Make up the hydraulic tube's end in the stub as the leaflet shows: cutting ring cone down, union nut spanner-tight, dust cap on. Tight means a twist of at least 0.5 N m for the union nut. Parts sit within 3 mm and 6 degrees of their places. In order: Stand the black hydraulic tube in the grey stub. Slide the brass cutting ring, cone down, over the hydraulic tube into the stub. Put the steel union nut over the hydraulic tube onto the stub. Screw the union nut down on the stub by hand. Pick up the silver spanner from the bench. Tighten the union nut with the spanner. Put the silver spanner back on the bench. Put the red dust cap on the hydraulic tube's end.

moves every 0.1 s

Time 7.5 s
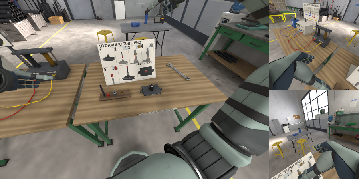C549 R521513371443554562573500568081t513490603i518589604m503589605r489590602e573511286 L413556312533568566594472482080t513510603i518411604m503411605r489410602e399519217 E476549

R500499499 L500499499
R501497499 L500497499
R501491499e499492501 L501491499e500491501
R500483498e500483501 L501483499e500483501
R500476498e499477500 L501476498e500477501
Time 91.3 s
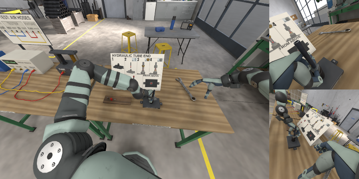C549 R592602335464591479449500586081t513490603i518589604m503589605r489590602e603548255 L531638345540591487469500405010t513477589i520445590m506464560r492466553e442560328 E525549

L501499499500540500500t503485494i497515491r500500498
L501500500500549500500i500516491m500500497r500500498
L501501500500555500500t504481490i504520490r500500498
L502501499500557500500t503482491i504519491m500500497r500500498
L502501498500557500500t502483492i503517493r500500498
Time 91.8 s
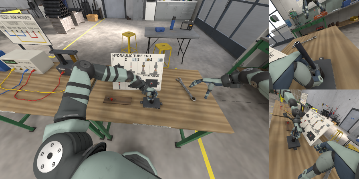C549 R593602335464591479449500586081t513490603i518589604m503589605r489590602e603548255 L532637345514591460406500465010t515477591i515445591m506464555r492466550e445561329 E525549

L502501498500556500500t501485492i503516493r500499498
L502501497500555500500t501487493i502514494m500499499
L502501496500552500500t501489495i500512494m500499499r500499499
L501501496501546500500t501491496i500510495r500499499
L501500496501534500500t500492497i501508497m500499499
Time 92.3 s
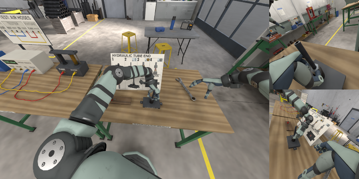C549 R592602335464591479449500586081t513490603i518589604m503589605r489590602e603548255 L531637345477591465417500556011t516478591i515446591m506463553r492465548e477567326 E525549

L500500496500521500500t500493497
L500500497500510500500t499494497i501506498
hold
Lt499495497i501505498
hold
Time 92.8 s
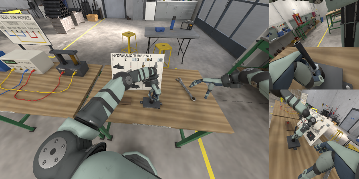C549 R592602335464591479449500586081t513490603i518589604m503589605r489590602e603548255 L531637345471591470429500571011t516478591i515446591m506462553r492464547e484571323 E525549

Lt499496498i500504499
L500500497500503501500t500499500i500501500
Lt500501500i500499500
L501499499501495500500
L500498500501484500500t499501500i500499500
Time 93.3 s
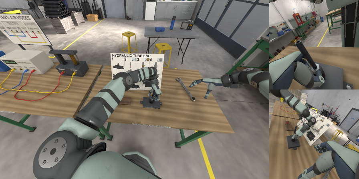C549 R592602335464591479449500586081t513490603i518589604m503589605r489590602e602548255 L531637345471591469427500568014t517480592i515445591m506462553r492464547e484572323 E525549

L498498500500470500500i500499500
L497498500500459500500t499503500i500497500
L497498499501451499500t498507500i499492500m500501503r500501502e433483514
L497498499501447499500t498509499i499491500m500501506r500501504
L496499499501445500500t498508498m500502506r500501505
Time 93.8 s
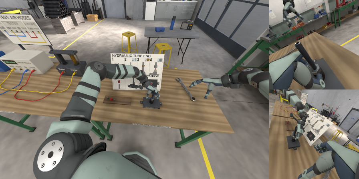C549 R592602335464591479449500586081t513490603i518589604m503589605r489590602e603548255 L531637345503591458400499492025t514488591i514437592m506463557r492465550e455562329 E525549

L497499499500444500500t499496499i500503500m499501507r500501506
L498499498501444500500t500490500
L498500498501445500500t501488500
L499500498501448499500t502491500i501505500m500499501
L499500498501453499500t501497500i500501500
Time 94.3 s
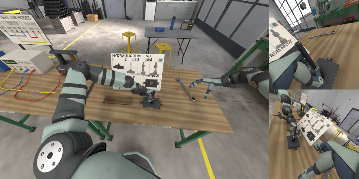C549 R593602335464591479449500586081t513490603i518589604m503589605r489590602e603548256 L531637345536591479451500413013t514478591i514441592m505464562r492466555e438561328 E525549

L500501499501467500500t500501498i501507497m500500499e524498503
L501501499501481500500t500493496i503514493m500500497r500500498
L501501499500496500500t501484492i504520488
L500500499500510500500i503517490m500500497r500500497
L500500499500526500500t503479491i503521489m500500497
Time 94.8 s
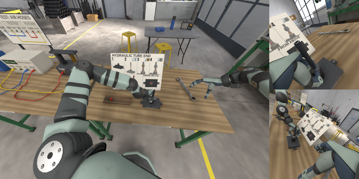C549 R592602335464591479449500586081t513490603i518589604m503589605r489590602e603548255 L531637345539591484463500407010t513477589i517445591m505463559r492466552e442560328 E525549

L501500499500540500500r500500498
L502500500500549500500m501500497r500500498
L502501500500555500500t504482491i503519489r500500498
L502502499500557500500t503485493i502517491m500500498r500500498
L502502498500557500500t502487494i502514493m500500498r500500498
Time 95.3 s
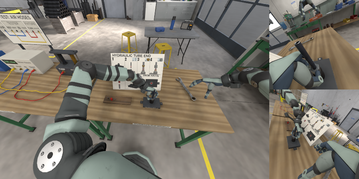C549 R593602335464591479449500586081t513490603i518589604m503589605r489590602e603548256 L531637345511591459403500475011t515478591i515446592m505463555r492466550e444561329 E525549

L502502497500556500500t501490495i502511495m500500498r500499498
L502502497500555500500t501491496i501510496m500499498
L501502497500552501500t500493497i501508497
L501501496501546501500t500495498i501506498
L501500496501533501500t499498499i500502499
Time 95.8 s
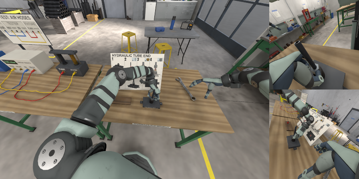C549 R592602335464591479449500586081t513490603i518589604m503589605r489590602e602548255 L530637345474591467421500561011t516478591i515446592m505462553r492465548e477567326 E525549

L500500497500520500500t499500500i500499500m500501501
L500499498500504500500t499501500
L500498499500490501500i500499500
L499498500500473501500t499501500i500499500
L497500500500460500500t499503499i500497500
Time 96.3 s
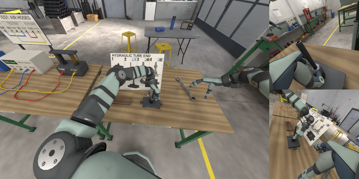C549 R592602335464591479449500586081t513490603i518589604m503589605r489590602e602548255 L531637345479591463412500548014t516480592i514444592m505463554r492465548e477567326 E525549

L497499499501452500500t498507499i499493500m500500502r500501502
L496498499501447500500t498509500i499492500m500500505r500501505e429494509
L497498499501445499500t498505500m500500505
L497499499501444500500t499496500i500503500m500500507r500500506
L498500498500445500500t500491499
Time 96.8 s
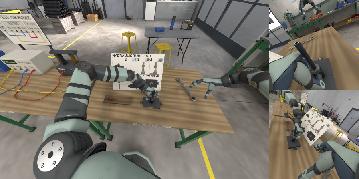C549 R593602335464591479449500586081t513490603i518589604m503589605r489590602e603548255 L531637345518591463411499454022t513486591i514438592m505464561r492466554e443563329 E525549

L498499498501445499500t501488499
L499500498501448499500i501505500
L500500498501454500500t500499500i500502499e517499503
L501501499501467500500t500498498i501509496m500500498r500500498
L501502500501481500500t502489495i503517491m500500497
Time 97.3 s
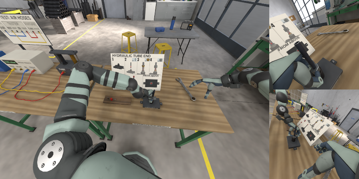C549 R592602335464591479449500586081t513490603i518589604m503589605r489590602e603548256 L531637345540591486466500406013t513479590i514442591m505464562r492466555e441562329 E525549

L500502500500496500500t502485493i503518490r500500497
L499501499500509500500t502487495i503513494m500500497
L499501500500527501500t501486494m500500497r500500498
L500501501500542501500t502485494i495512493r500500498
L499501501500549500500t503481491i499518490m500500497r500500498
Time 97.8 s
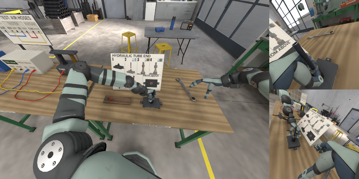C549 R593602335464591479450500586081t513490603i518589604m503589605r489590602e603548256 L532638345531591472434499425010t515478591i517446590m505464557r492466552e438563329 E525549

L499501501500548499500i501518492r500500498
L499501501500536500500t501483491i502517493m500500497r500500498
L499501500500521500500t499485492i502514494r500500498
L499501500500509500500t498487493i502511496m500500498r500500498
Lt498490494i502509497m500499498r500499498
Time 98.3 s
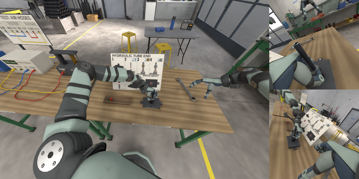C549 R592602335464591479449500586081t513490603i518589604m503589605r489590602e603548256 L532637345516591461408500461010t517478592i515446591m505463554r492466549e442563329 E525549

Lt498492495i501507498
Lt497494496i500505499m500499499
Lt497496497i500504499r499499499e501506501
hold
L499501501e500510501
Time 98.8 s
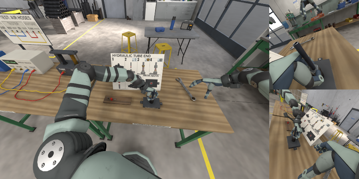C549 R593602335464591479449500586081t513490603i518589604m503589605r489590602e603548256 L532637345516591461408500461011t517478591i515446592m505462552r491464547e442564329 E525549

Lm500500501e500511501
L499501501500505500500
L499501502501511500500
L500501502500525501500t498495497i501506498
L501501501500539501500m500500499
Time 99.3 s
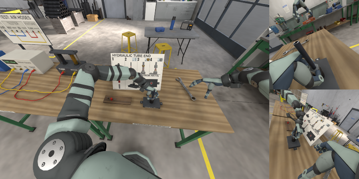C549 R593602336464591479449500586081t513490603i518589604m503589605r489590602e603548256 L531637345505591458401499486011t516478591i515445592m505462553r491464547e446565330 E525549

L501502500500549500500t498494497i501507498r500499500
L501502500500554500500t497494497
L501500499500551500500
L501499498500542500500t496493497i502509497
L501499499501536500500t495492496i502510496
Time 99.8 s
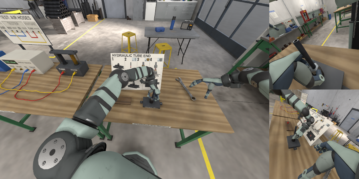C549 R592602335464591479449500586081t513490603i518589604m503589605r489590602e602548256 L530638345475590466420500559012t518478591i515445592m505462552r491463547e480569325 E525549

L501498500501531500500t495493497i501508497
L501498499500521500500t495494497i500507497e532545477
L499499497500510500500t499496498
Lt499497498i501506497
hold
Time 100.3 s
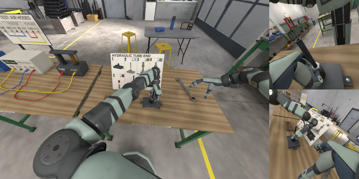C549 R592602335464591479449500586081t513490603i518589604m503589605r489590602e603548255 L531638346466591476442500581011t514477590i514445593m505462552r491463547e493583318 E525549

hold
Lm500500501
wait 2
Ri499500500m500496500r500499500
Ri498500500m500476497r500485501 Li501507497m500500499
Ri496500500m501455480r500459492
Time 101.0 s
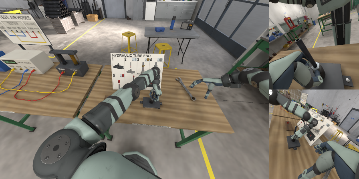C549 R592602335464591479449500586080t513490603i516589604m503575604r489581603e603548255 L531638346466591476442500581011t514477590i515445592m505462553r491463547e493583317 E525549

Ri496500500m501455466r502447467
Rm501472462r502462457
Rr502484466
Rr501497485
Rr500499494
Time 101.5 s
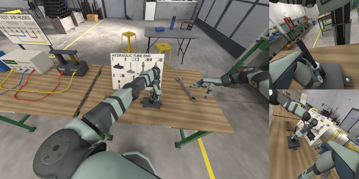C549 R592602335464591479449500586060t513489603i513588604m505537563r492533560e603548255 L531638346466591476442500581011t514477590i515445592m505462552r491463547e493583317 E525549

R499499499500501500500t500501500i500498500m500500499r500500495 Lt500497499i501505498
R499499498500506499500t500504501i500495501 Lt500499499i500502499
R500499498500512499500t500507501i500492498 L497497497t500501500i500499500
R501498497500516499500t500509498i500492493 L497491497500497500500
R502498497500519499500t500511492i500492489 L497482496500493500500t499501500i500499500
